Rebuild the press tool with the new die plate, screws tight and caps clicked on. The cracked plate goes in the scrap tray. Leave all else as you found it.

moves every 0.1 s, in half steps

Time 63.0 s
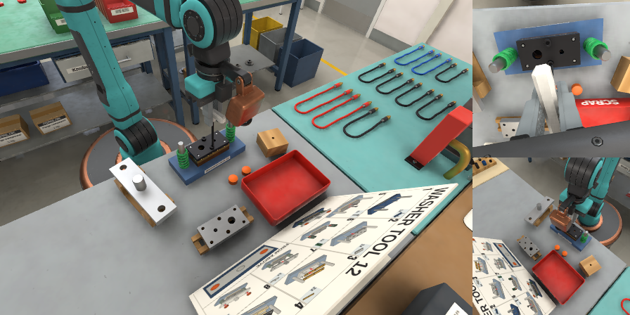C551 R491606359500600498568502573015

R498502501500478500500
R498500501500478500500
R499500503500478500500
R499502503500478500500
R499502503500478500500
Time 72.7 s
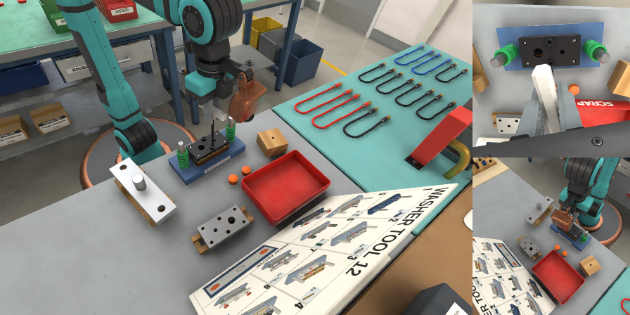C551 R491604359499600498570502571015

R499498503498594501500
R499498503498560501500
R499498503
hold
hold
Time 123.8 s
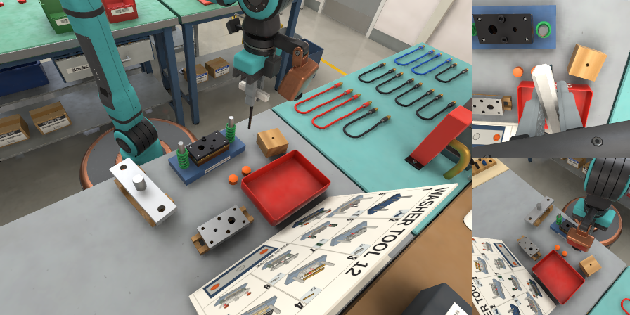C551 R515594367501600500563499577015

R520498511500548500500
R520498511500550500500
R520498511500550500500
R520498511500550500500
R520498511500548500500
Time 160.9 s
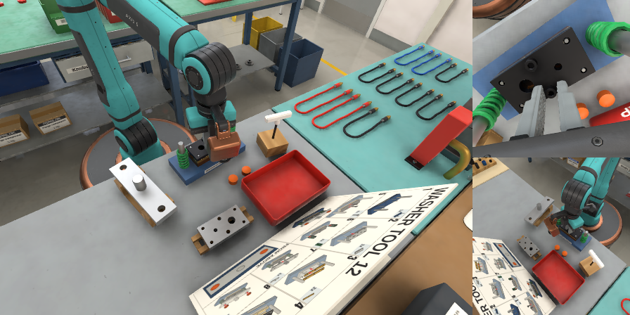C551 R490629359500600499594500534016

hold
R499498503499500498497
hold
R498498501499500498497
hold
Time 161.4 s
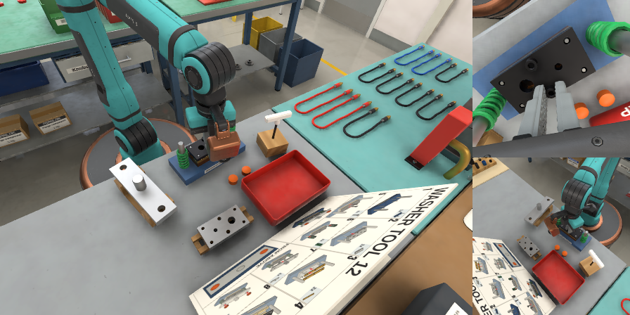C551 R490629359501600499594499534012

R498498501500500500497
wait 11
R499498503500482500500
R501498502500450500500
R501498502500420500500
R498498501500402500500
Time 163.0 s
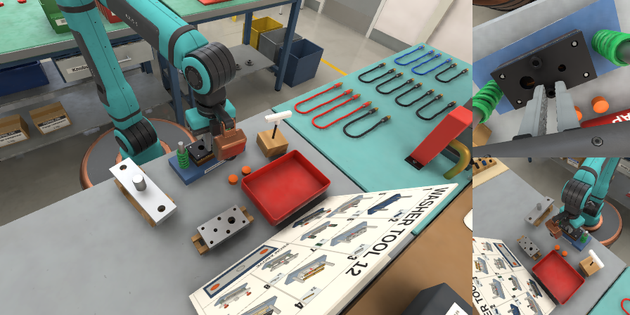C551 R490629359501600499584500554012

R498498501500396500500
R498498501500396500500
R498498501500396500500
R498498501500398500500
R498498501500396500500
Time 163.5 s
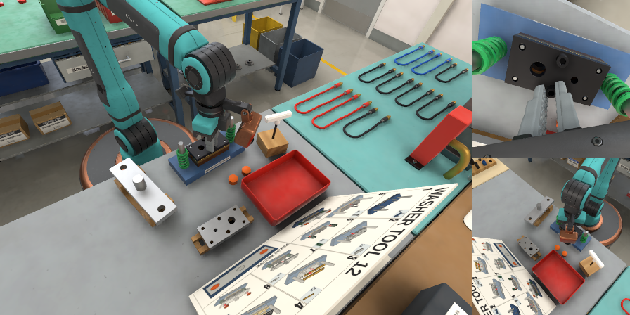C551 R490629359501600500525500597012

R498498501500396500500
R498498501500396500500
R498498501500398500500
R498498501500398500500
R498498501500398500500
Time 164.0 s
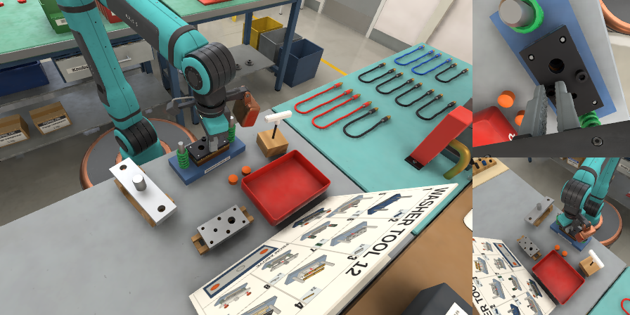C551 R490629359501600500453500588012

R498498501500396500500
R498498501500396500500
R498498501500396500500
R498498501500398500500
R498498501500398500500
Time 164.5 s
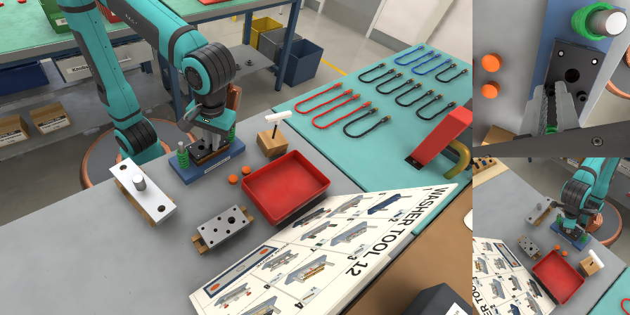C551 R490629359500600501405500532012

R498498501500398500500
R498498501500396500500
R498498501498414501500
R498498501498446501500
hold
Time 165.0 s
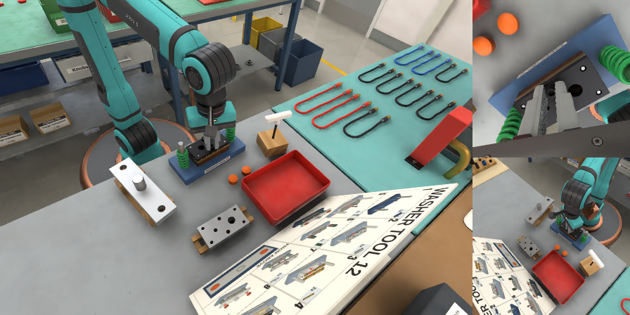C551 R490629359500600501405500467012

hold
hold
hold
R498498501500500500500
R498496501
hold
hold
R498498501
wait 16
R498498501500500500508
hold
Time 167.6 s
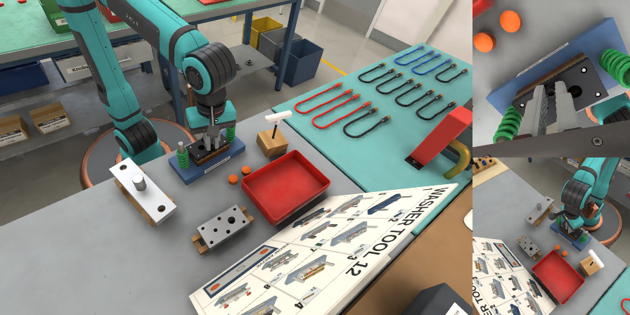C551 R490629359500600501406500465013

hold
hold
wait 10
R498498501500514500500
R498498501500538500500
R499498503500562500500
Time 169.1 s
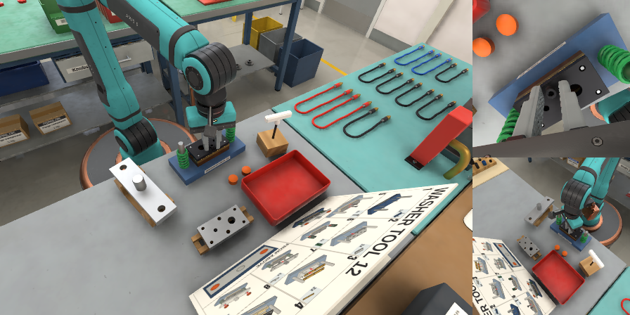C551 R490629359499600501403500476020

R499498503500576500500
R499498503500580500500
R498498501499580498500
R500498500499580498500
R498498501499580498500
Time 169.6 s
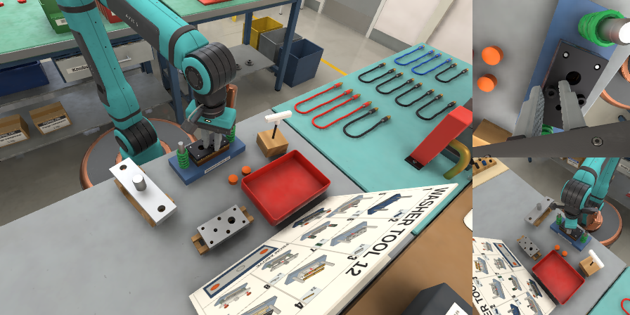C551 R490629359500600501406500533020

R498498501500580500500
R498498501500580500500
R498498501500580500500
R498498501500580500500
R498498501500580500500
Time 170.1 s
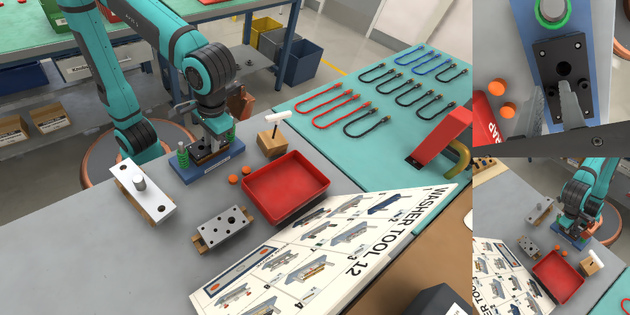C551 R490629359500600501439500579020

R498498501499580498500
R500498500499580498500
R499498503499580498500
R499498503500580500500
R499498503500580500500
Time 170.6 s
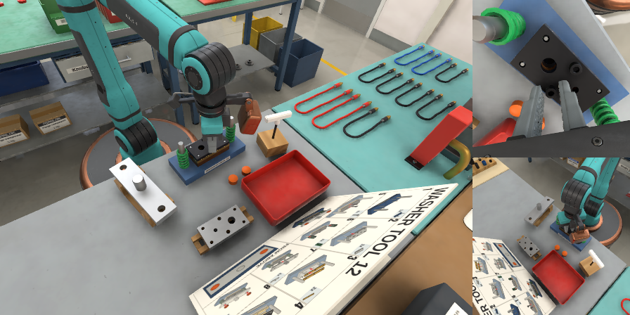C551 R490629359501600500493500600020

R498496501500580500500
R498498501500580500500
R498498501499580498500
R498498501499578498500
R498498501499578498500
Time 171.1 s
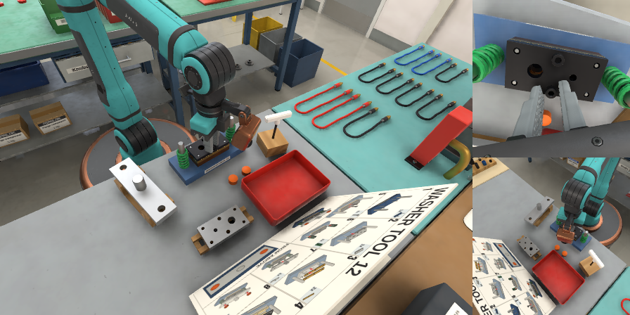C551 R490629359501600500549500587020

R498498501500580500500
R498498501500580500500
R498498501500580500500
R498498501500580500500
R499498503500566500500
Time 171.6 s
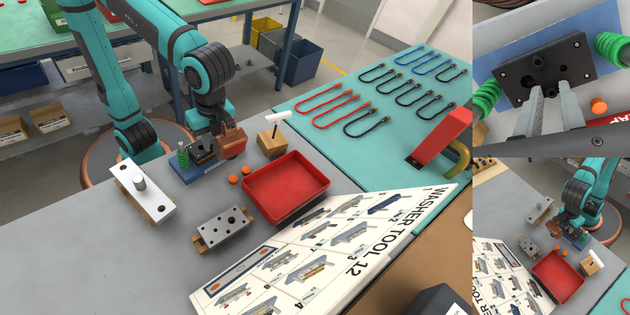C551 R490629359501600499589499546020

R501498502500542500500
hold
hold
R498498501
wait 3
R498498501500500500496
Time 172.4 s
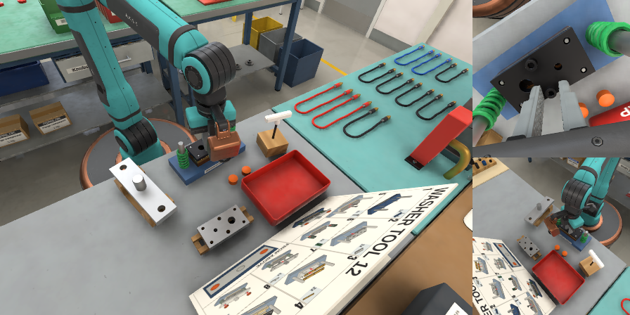C551 R490629359501600499594500535020

hold
R498498501500500500496
hold
R498498501500500500497
hold
R498498501500500500497
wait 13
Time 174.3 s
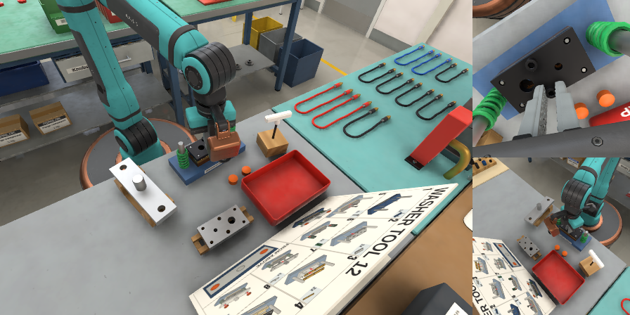C551 R490629359501600499594500535012

R499498503500482500500
R499498503500450500500
R499498503500420500500
R498498501500402500500
R498498501500398500500
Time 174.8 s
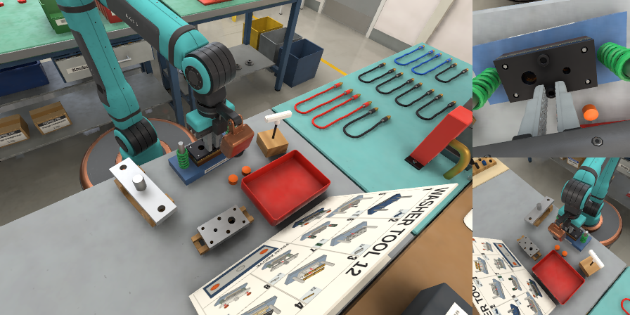C551 R490629359501600499570500571012

R498496501500396500500
R498496501500396500500
R498496501500396500500
R498496501500398500500
R498498501500398500500
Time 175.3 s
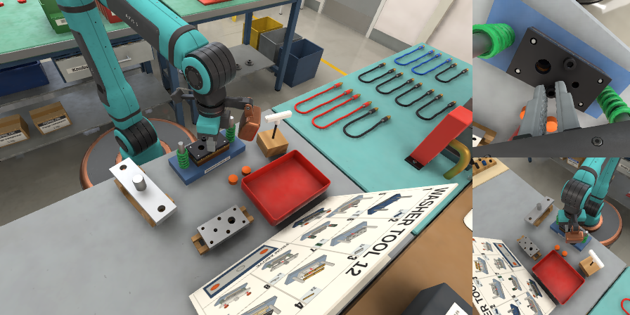C551 R490629359501600500503500600012

R498498501500398500500
R498496501500396500500
R498496501500396500500
R498496501500396500500
R498498501500398500500
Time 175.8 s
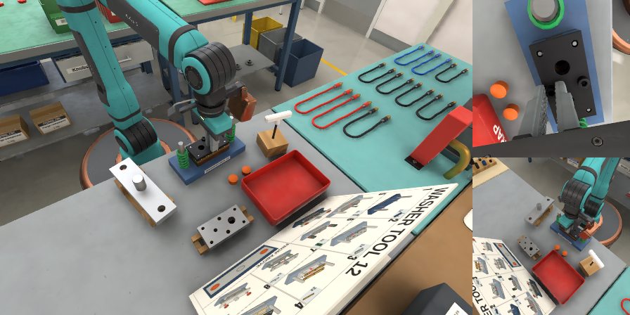C551 R490629359501600500434500575012

R498498501500398500500
R498496501500398500500
R498496501500396500500
R498498501500396500500
R498498501500396500500
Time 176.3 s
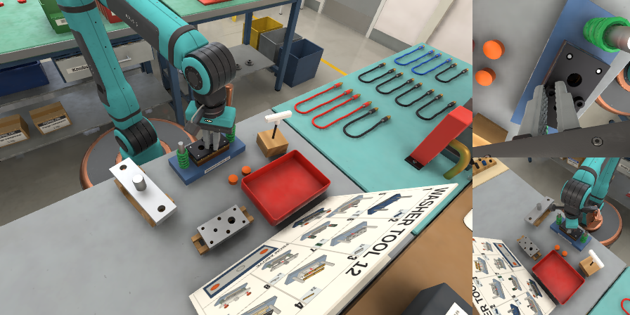C551 R490629359500600501401500510012

R498498501500398500500
R498498501498416501500
R498498501498446501500
hold
R498498501500494500500
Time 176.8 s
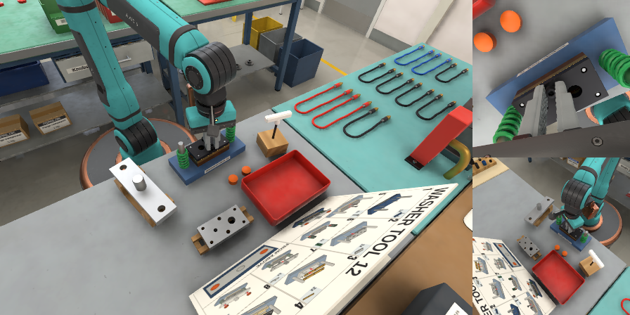C551 R490629359500600500406500465012

hold
hold
R498498501500500500500
hold
R498496501
hold
R498494501
hold
R498498501
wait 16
R498498501500500500508
hold
hold
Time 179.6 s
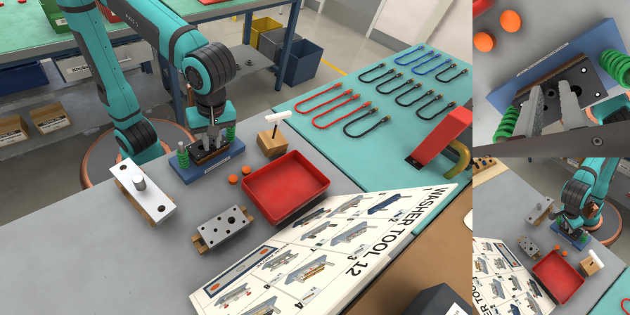C551 R490629359500600501406500465020

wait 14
R498496501
hold
hold
R499498503500514500500
R499498503500538500500
R499498503500562500500
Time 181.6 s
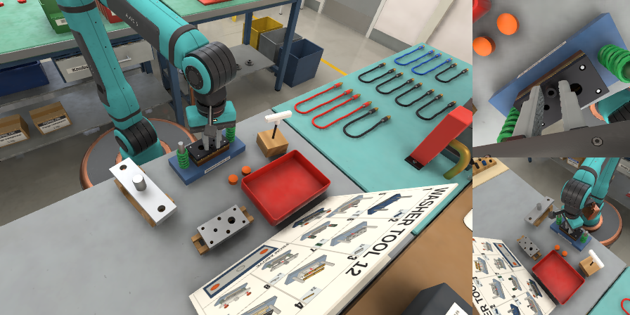C551 R490629359500600501403500476020

R500498500500576500500
R500498500500580500500
R500498500499580498500
R498498501499580498500
R498498501499580498500
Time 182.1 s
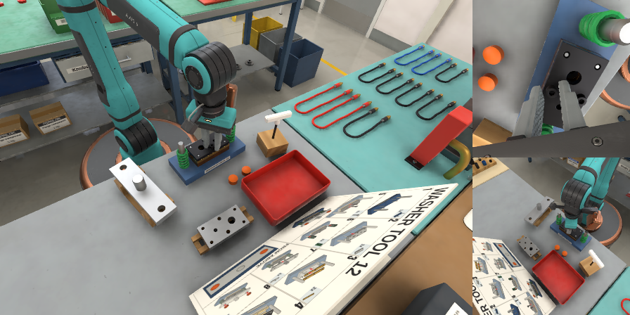C551 R490629359500600501405500532020

R498498501500580500500
R498498501500580500500
R498498501500580500500
R497498502500580500500
R497498502500580500500
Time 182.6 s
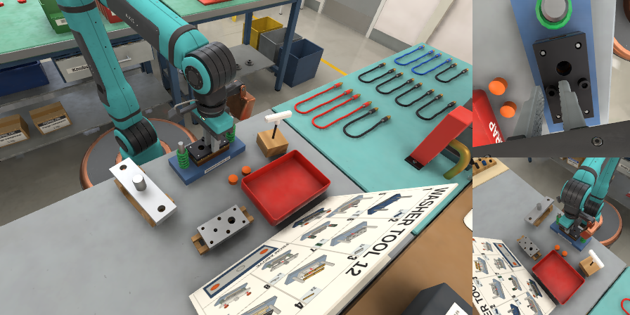C551 R490629359500600501439500579020

R498498501499580498500
R499498503499580498500
R499498503499580498500
R499498503500580500500
R500498500500580500500
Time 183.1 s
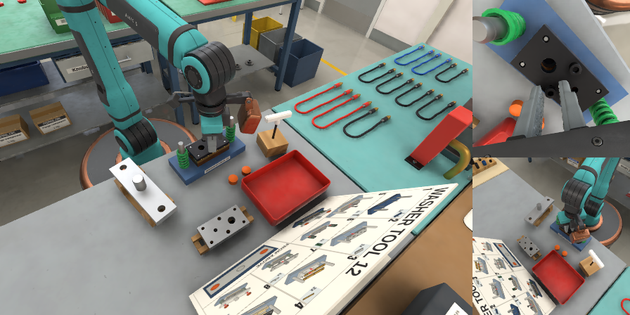C551 R490629360501600500493500600020

R500498500500580500500
R498498501500580500500
R498498501499580498500
R497498502499580498500
R498498501499580498500
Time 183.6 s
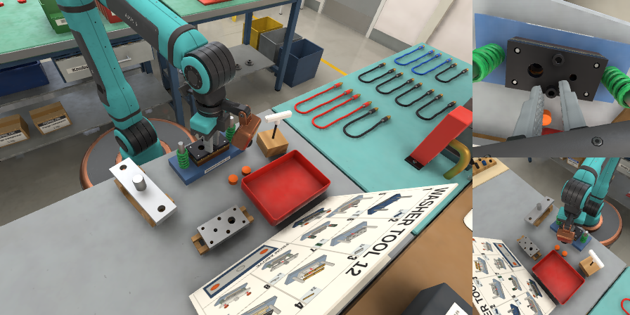C551 R490629359501600499549500587020

R498498501500578500500
R498498501500578500500
R499498503500580500500
R499498503500580500500
R499498503500566500500
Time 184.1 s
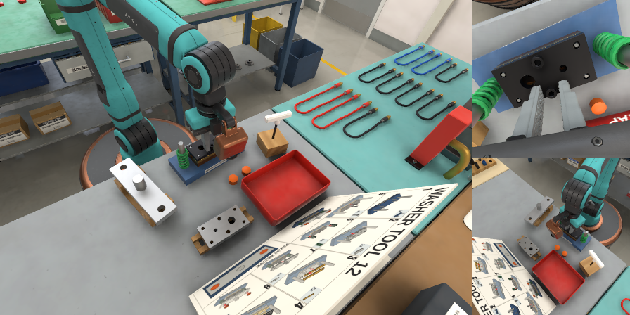C551 R490629359501600499589500547020

R498498501500540500500
R498498501500518500500
hold
hold
R500498500
hold
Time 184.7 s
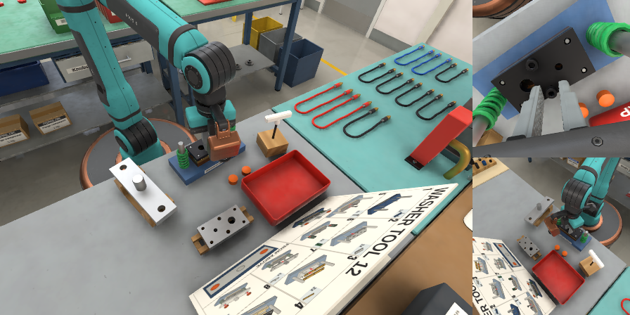C551 R490629359501600499594500535020

hold
R498496501500500500496
hold
hold
hold
R498498501500500500496
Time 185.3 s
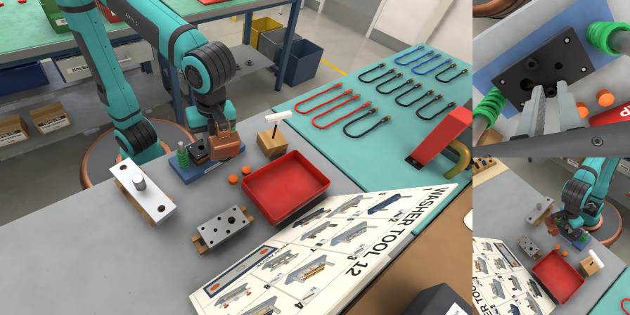C551 R490628359501600499594500535013

hold
R498498501500500500497
hold
R498498501500500500497
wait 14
R498498501500482500500
R498498501500450500500
R498498501500420500500
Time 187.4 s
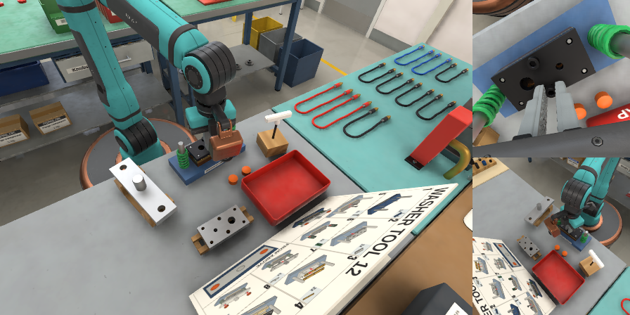C551 R490628359501600500590500543012

R498498501499402498500
R498498501499398498500
R498498501499396498500
R498498501500396500500
R499498503500396500500
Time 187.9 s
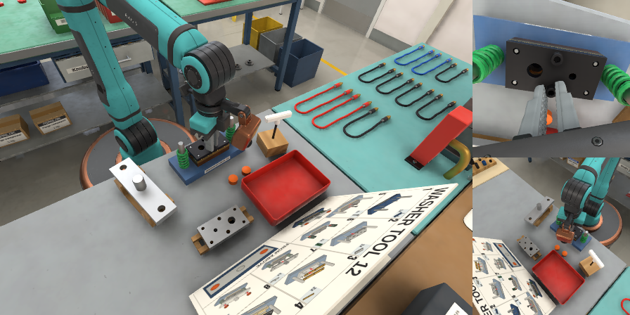C551 R490628359501600500539500592012

R499498503500396500500
R498498501500398500500
R498498501500398500500
R498498501500398500500
R498498501500396500500
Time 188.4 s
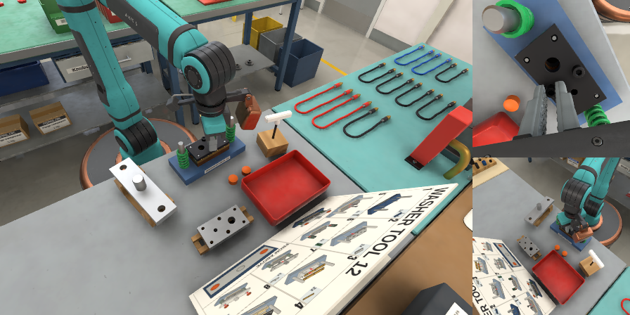C551 R490628359501600501466500594012

R498498501500396500500
R498498501500396500500
R498498501500398500500
R498498501500398500500
R498498501500398500500
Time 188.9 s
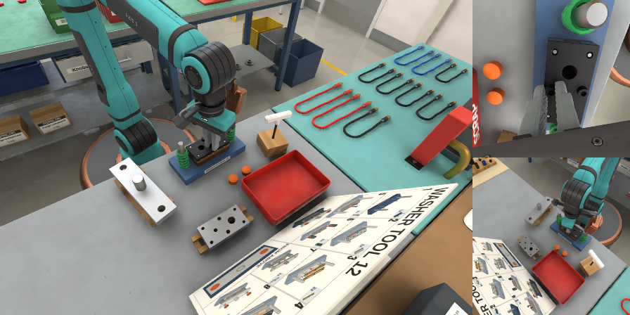C551 R490628359500600501411500546012

R498498501498396501500
R498498501498396501500
R498498501500396500500
R498498501500416500500
R498498501500448500500
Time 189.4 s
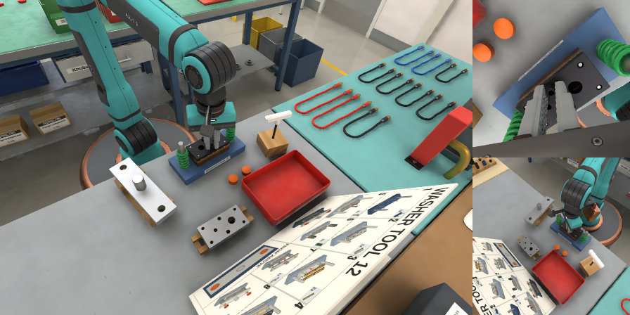C551 R490628359500600501403500474012

hold
R498498501500494500500
hold
hold
hold
hold
R498496501
hold
R498494501
R498498501
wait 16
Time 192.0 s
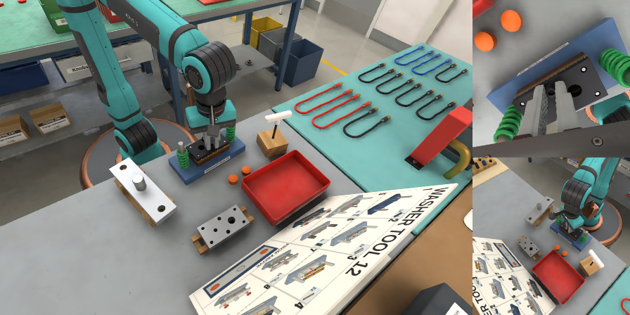C551 R490628359500600501406500465012

R498498501500500500508
hold
hold
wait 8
R498498501500506500500
R498498501500528500500
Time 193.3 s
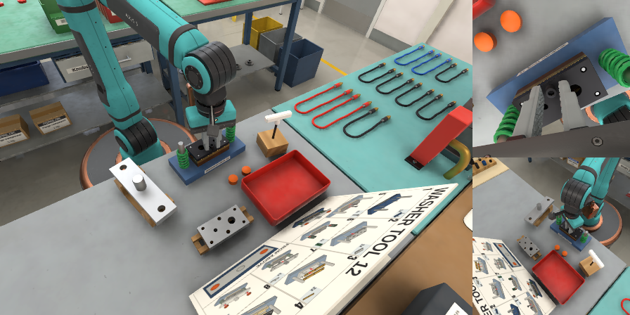C551 R490628359500600501406500466020

R498498501500554500500
R499498503500572500500
R499498503500578500500
R499498503499580498500
R500498500499580498500
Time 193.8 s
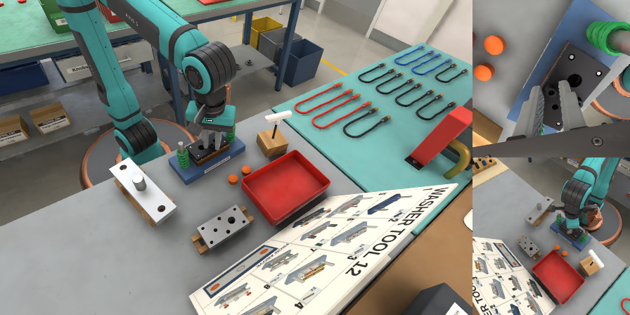C551 R490628359500600501401500517020

R498498501499580498500
R498498501500580500500
R498498501500580500500
R498498501500580500500
R500498500500580500500
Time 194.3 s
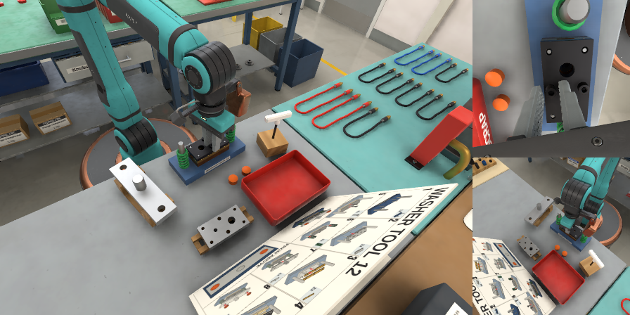C551 R490628359501600501427500568020

R498498501500580500500
R498498501499580498500
R498498501499580498500
R498496501499580498500
R498498501500580500500
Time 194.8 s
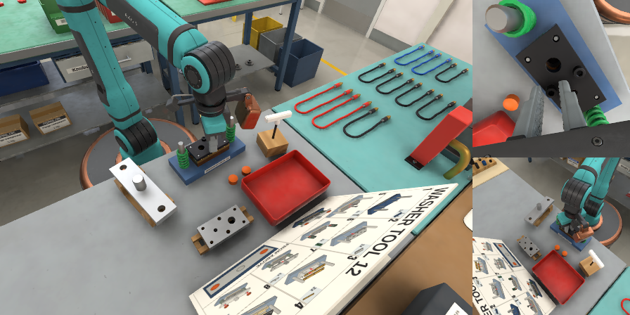C551 R490628359501600500476500597020

R498498501500580500500
R498498501500580500500
R498498501499580498500
R498498501499580498500
R499498503500580500500
